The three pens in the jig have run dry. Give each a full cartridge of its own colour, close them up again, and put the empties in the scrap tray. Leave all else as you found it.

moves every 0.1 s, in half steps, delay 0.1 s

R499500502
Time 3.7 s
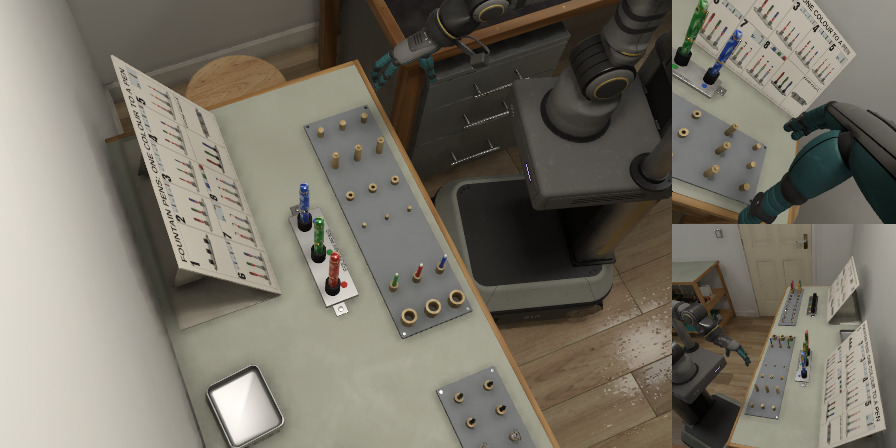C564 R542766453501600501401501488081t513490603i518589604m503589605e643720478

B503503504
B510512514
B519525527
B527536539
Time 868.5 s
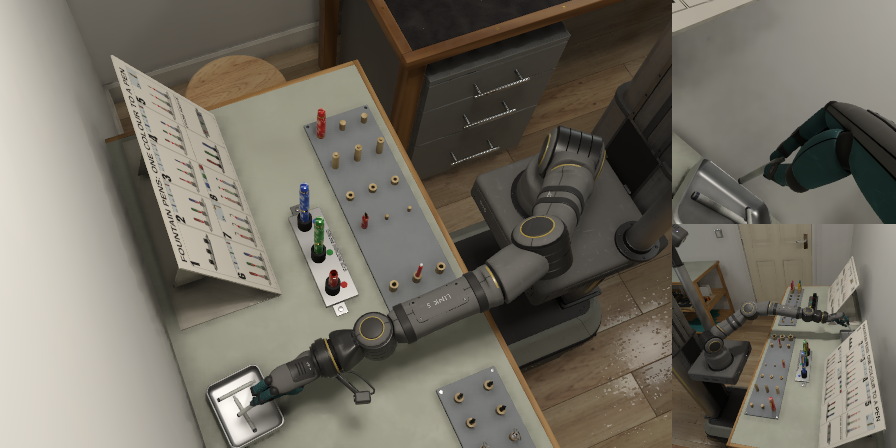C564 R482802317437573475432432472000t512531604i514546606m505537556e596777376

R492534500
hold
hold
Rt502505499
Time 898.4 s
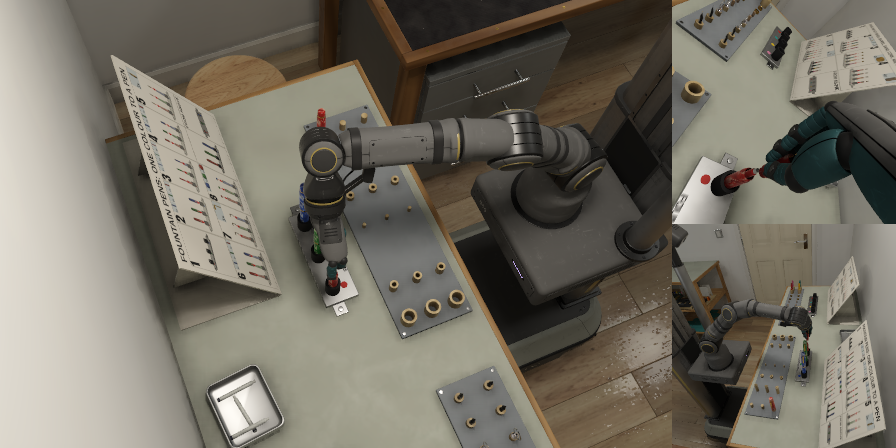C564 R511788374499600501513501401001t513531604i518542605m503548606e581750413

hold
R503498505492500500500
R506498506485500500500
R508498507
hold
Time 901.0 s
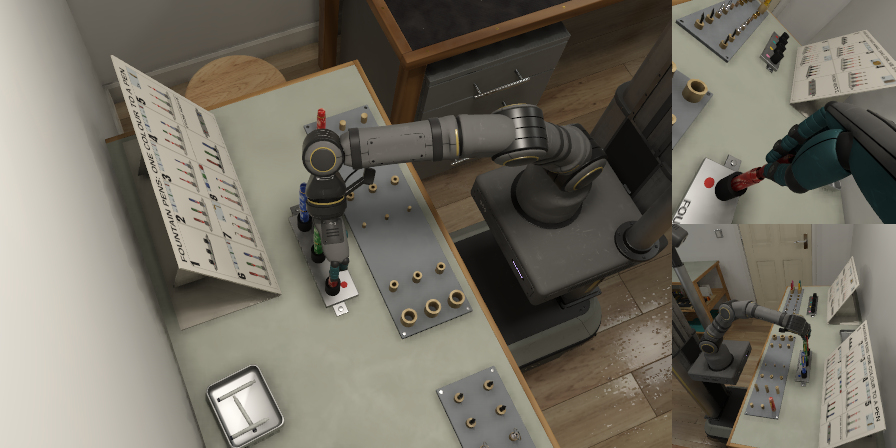C564 R512793374500600494513494401002t513531604i518542605m504548605e583749414

R501506498
R500504500
R500504500
R501504502
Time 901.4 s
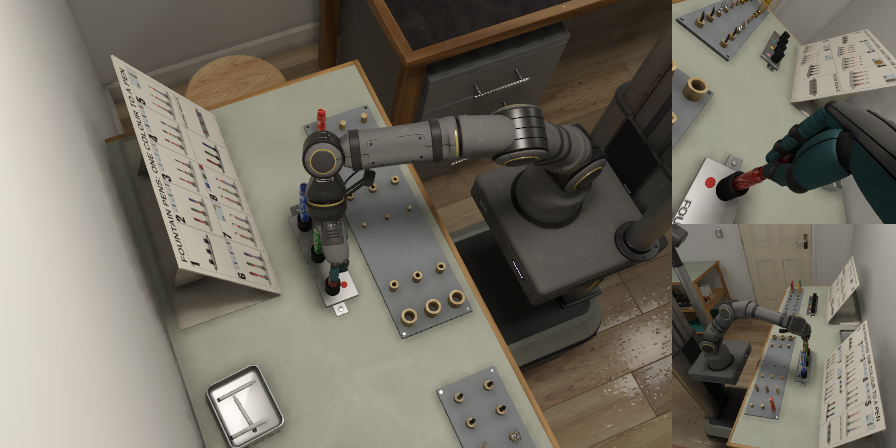C564 R512794374500600494513494401002t513531604i518542605m504548605e583749414

hold
R499504502
R499506502
Rt499508497m500493497
R499498502t499510497
Rt499509497
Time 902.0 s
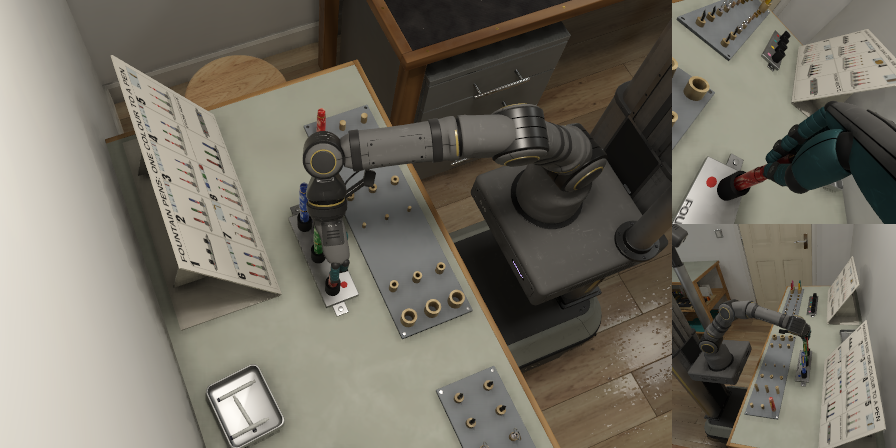C564 R512794374500600494513494401001t513531604i518541605m504548605e583748414

Rm500492497
hold
hold
hold
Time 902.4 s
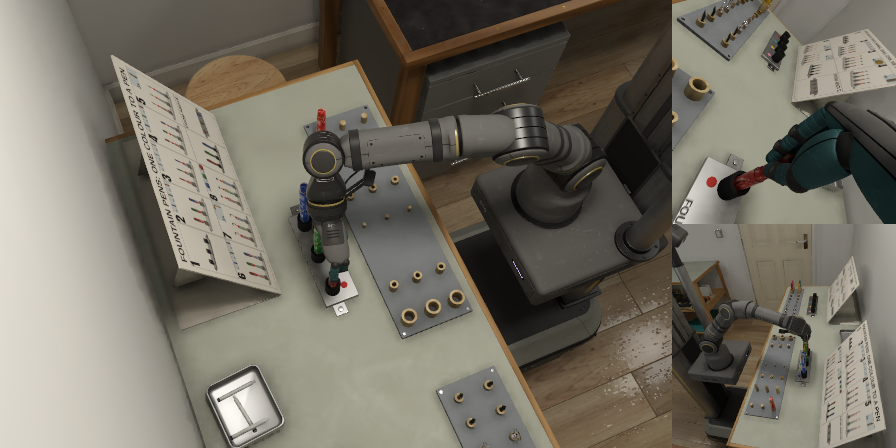C564 R512794374500600494513494401001t513531604i518542605m503548605e583748414

R499500502t499504499m501496498
Rt499500500m501500500
Rt500499500i500501500m500501500
Rt500499500i500502500m500501500
Rt500498500i500503500m500502500
Rt500497500i500504500m500503500
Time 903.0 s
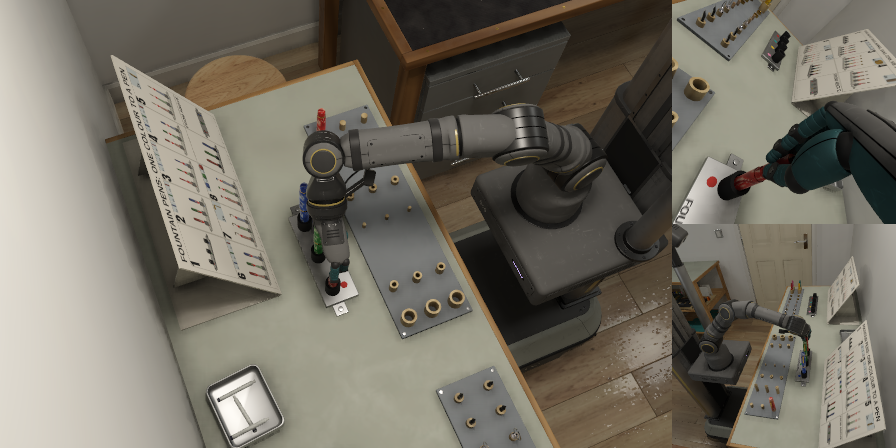C564 R512794375500600494513494401004t513530604i518543605m503550606e583748414

Rt500493500i500513500m500506499
Rt500495500i500514500
Ri500509500m500503499
Ri500502500m501500500
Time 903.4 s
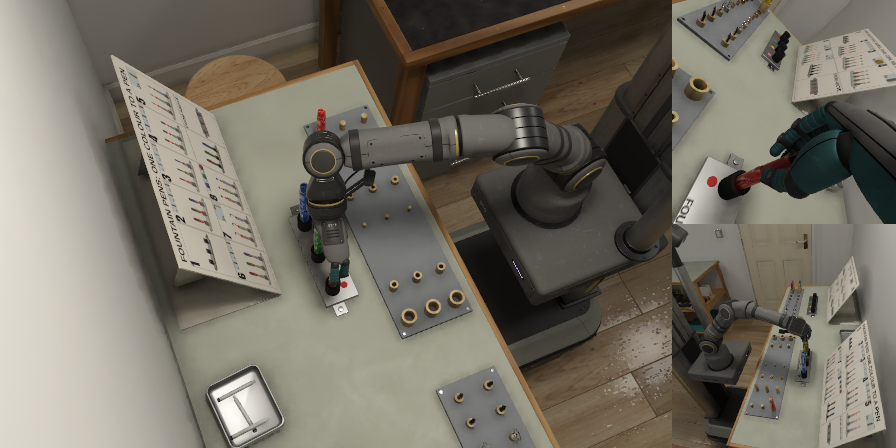C564 R512794375500600494513494401017t513524604i518553605m503555605e583748414

R498500499504498501500
R492500500512494502500
R490502499514494502500
hold
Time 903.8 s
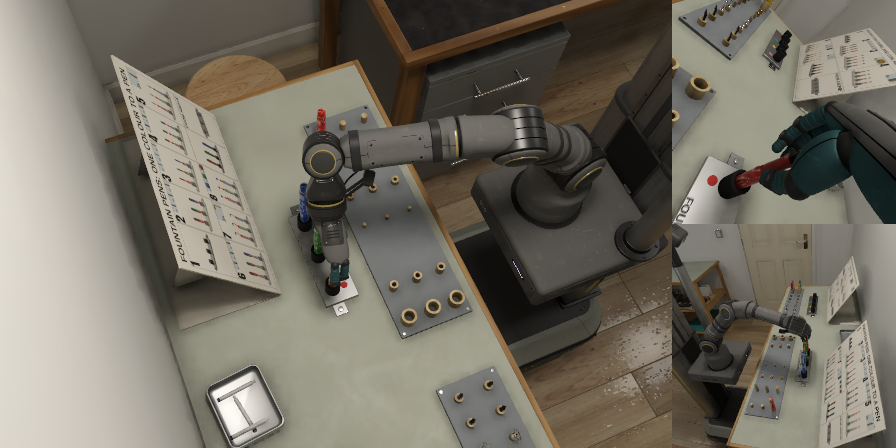C564 R512794375500600496514496401019t513524604i518555605m504555605e582749413

hold
R500498500502498501500
hold
hold
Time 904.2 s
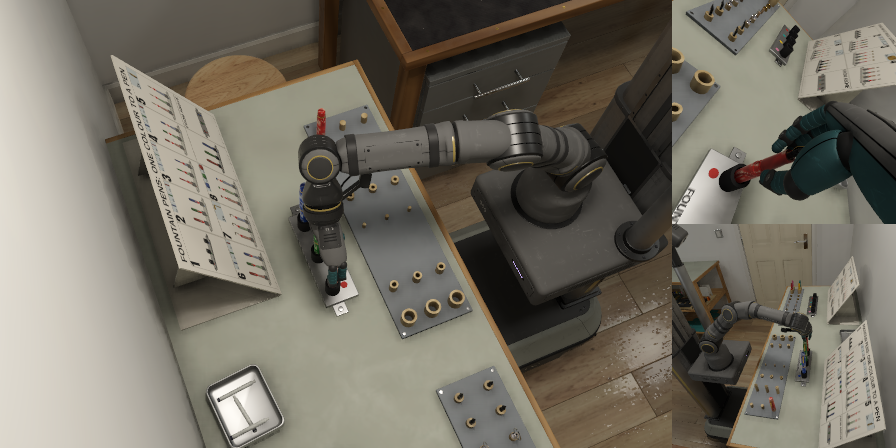C564 R511794375499600500516501401019t513524604i518555605m504555605e581751413

hold
Rt500504500i500497500m500496500
hold
Rt500504500m500495500
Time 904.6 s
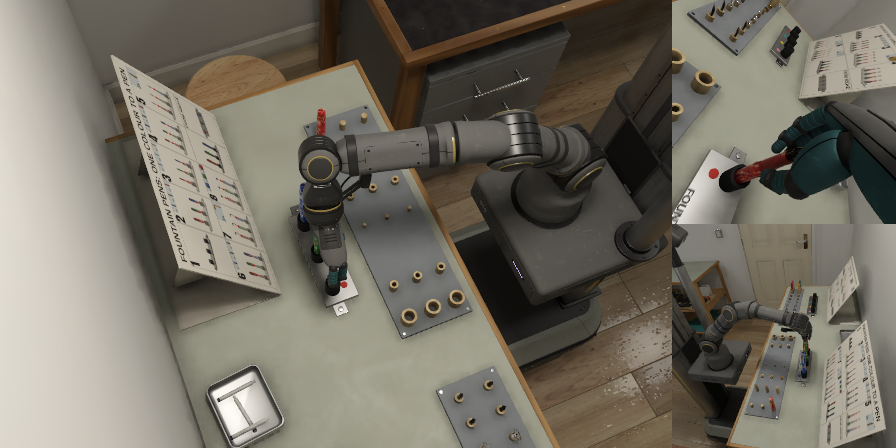C564 R511794374499600501517501401016t513525604i518554605m504553605e581751412

Rt500504500i500497500m500495500
Rm500495500
Rt500503500i500497500m500495500
Rt500499500i500497501m499500500
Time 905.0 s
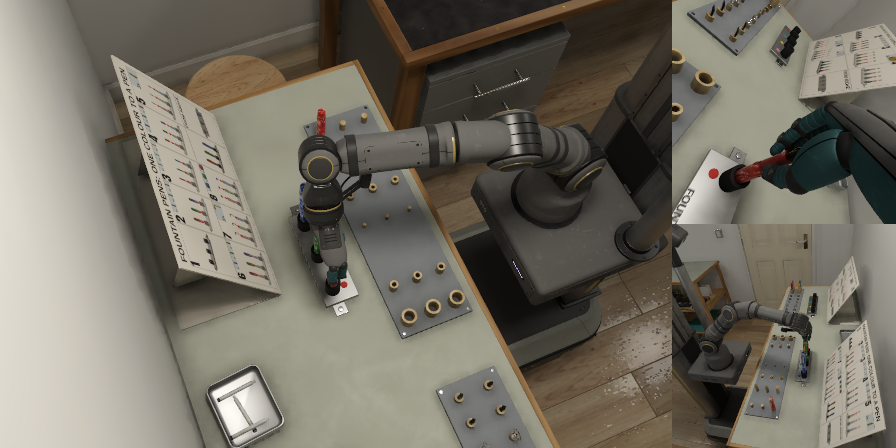C564 R511794374499600501517501401008t513529604i518551605m504548606e581751412

Ri500497501m500501500
Rt500504499i500500499m500498499
Rt500509498i499497498m500496499
Rt501510497i499496497m500495498
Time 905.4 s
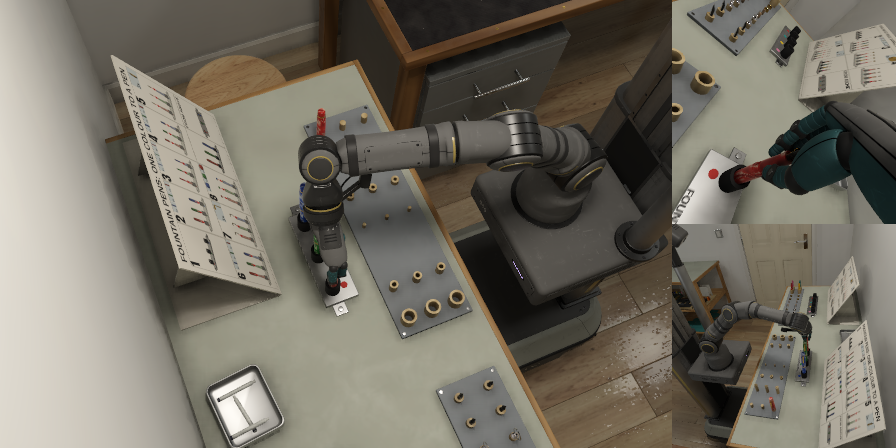C564 R511794374499600501517501401007t513529604i518550605m503548605e581751412

Ri500495498
hold
hold
Rt500508498i499495499
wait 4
R500502500500504500500
R502502501500516500500
R502502501500532500500
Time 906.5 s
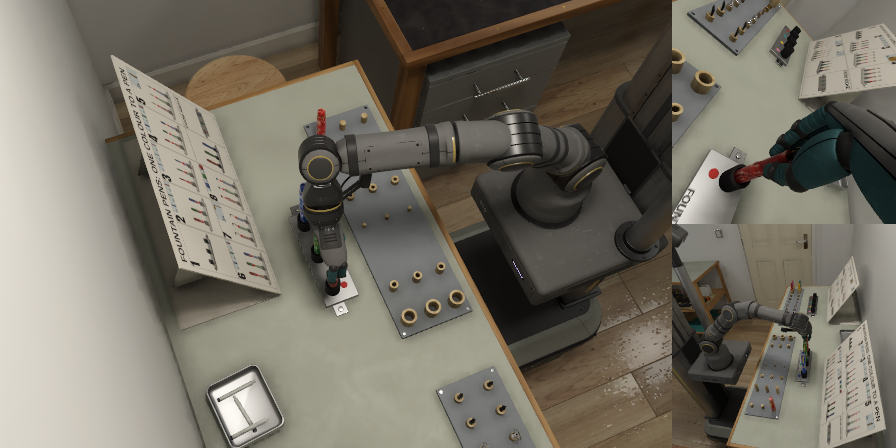C564 R511794374499600501516501401005t513530604i517550605m503547605e581750412

R500500500500558500500
R500500500500578500500
R500502500500592500500
R500502500500598500500t501510496m501496498
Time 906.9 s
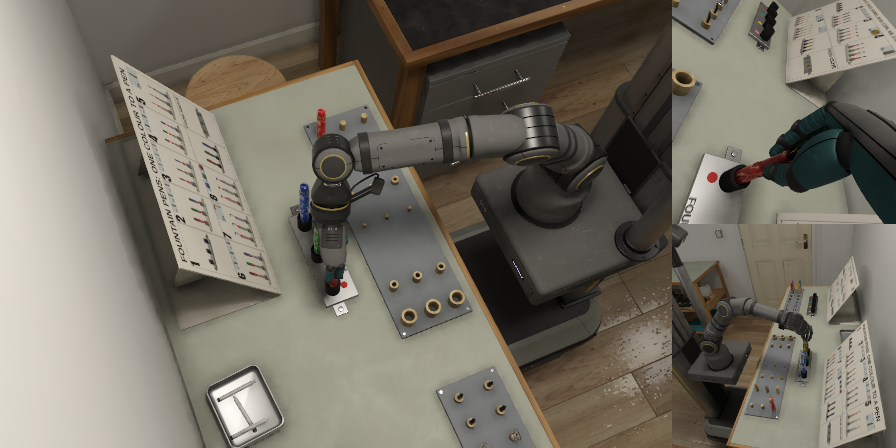C564 R512794374499600501491501400005t513530604i517549605m503547605e588745413

R500502500500600500500t501512496i500495498m501495498
R500502500500602500500t501513495i500494497
R500502500500602500500e565478493
R501502498500602500500i499494498
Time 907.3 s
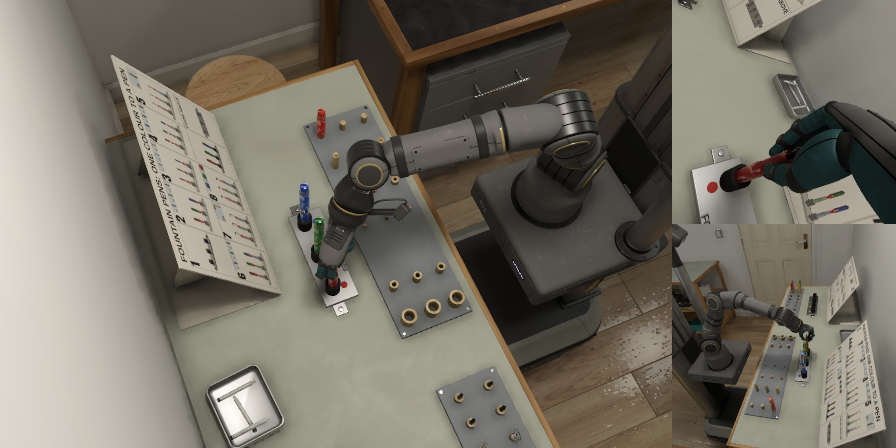C564 R512795374500600502441501419005t513531604i518549605m504547605e600738414

R501502498500600500500m500494497
R498502499500600500500
R498502499501600502500
R498500499501602502500e535540406
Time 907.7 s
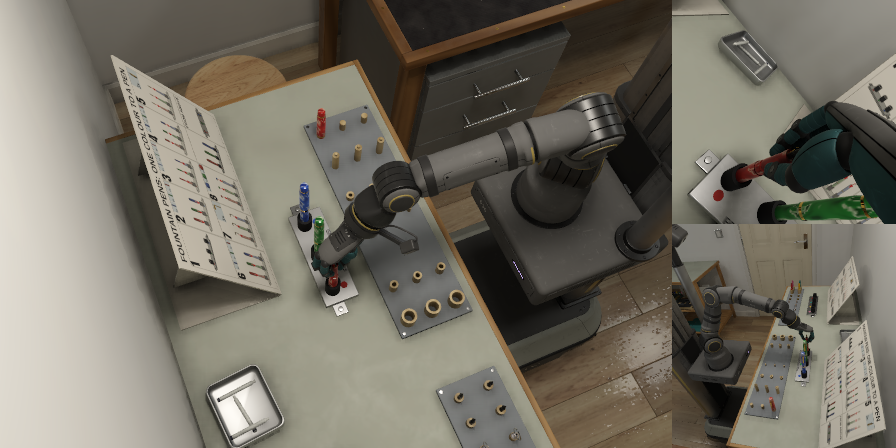C564 R512795374502600501408502462005t513531604i518550605m503547605e608737410

R498498499501602502500
R498498499501602502500
R498498499502602501500
R500500500502604501500
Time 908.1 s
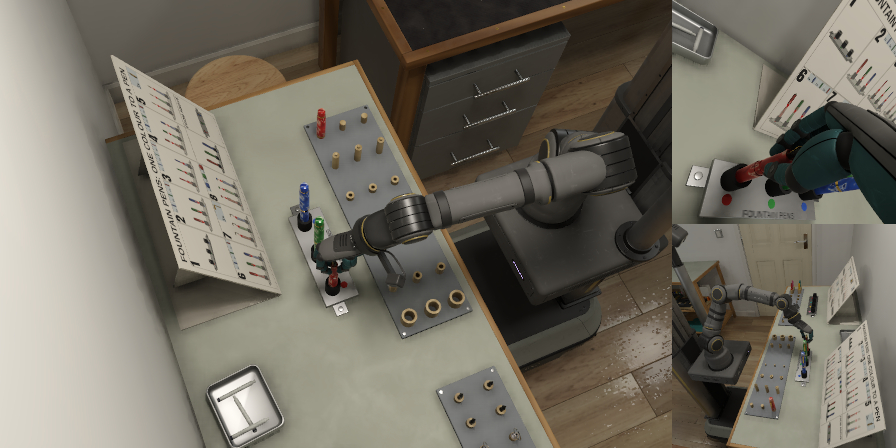C564 R512795374502600500401502515004t513531604i518550605m503547605e613744396

R500500500502604501500
R500500500502602501500t500509497i500494498
R498500499502602501500t500511497
R498500499500598500500t500511496i500493498
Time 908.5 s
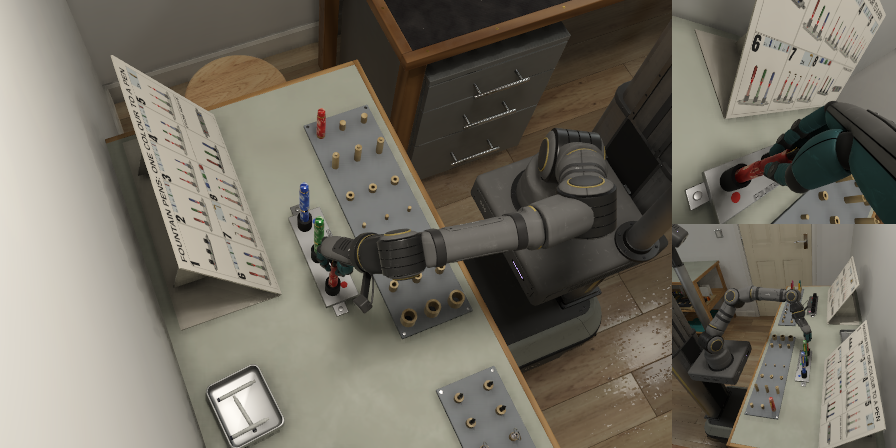C564 R512795373501600500424501565005t513531604i518550605m503547605e607756384

R498502501501586498500t501512496
R499500502501568498500m500493497
R499498502501544498500
R499494502
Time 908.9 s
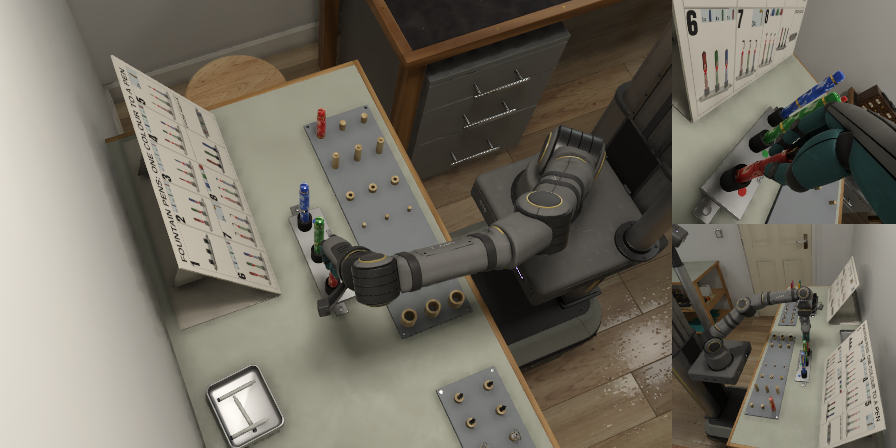C564 R512795373501600500464501593004t512532604i518549605m503547605e592766384

Rt501509497i499495498m501495498
R499494502t501507497i499496498m501496498
Rt501509497i499495498
Rt501510496i499494498
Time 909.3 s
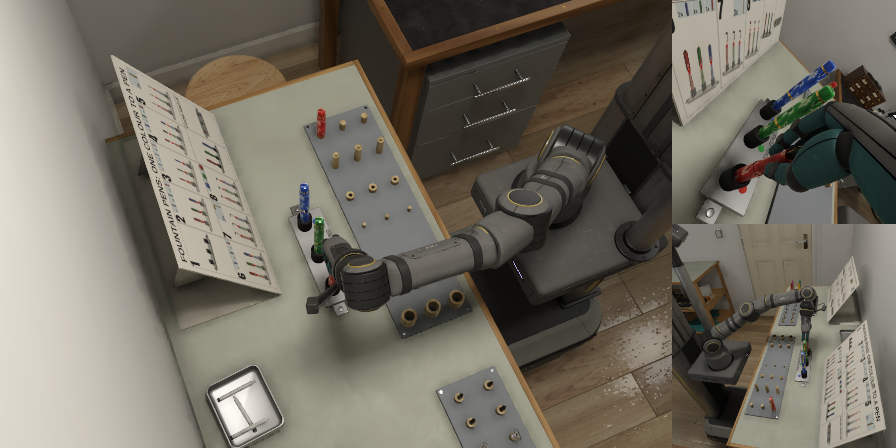C564 R512794373501600500474501596004t512532604i518550605m503546605e587769386

Rt501512496i499493498m501495498
hold
Ri499492497m501494497
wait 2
R499496502t501506498i499496499m500497499
R499498502t500501500i500501500m500500501
R499500502t500499500i500501500m500501500
R501502502500496500500t500499500i500502500m500502500
R499502502500482500500t500498500i500502500m500502499
R499502502500460500500t500498500i500503500m500503500
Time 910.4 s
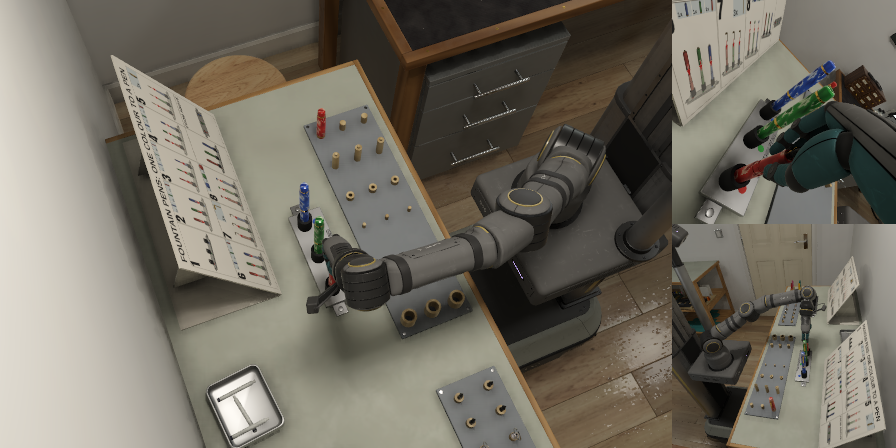C564 R512794373501600500473501596007t512530604i518552605m503548606e587768386

R500500500500430500500t500493500i500505500m500509499e596454475
R502498501500404500500i500503500
R503498503500388500500m500505500
R503498505499380502500
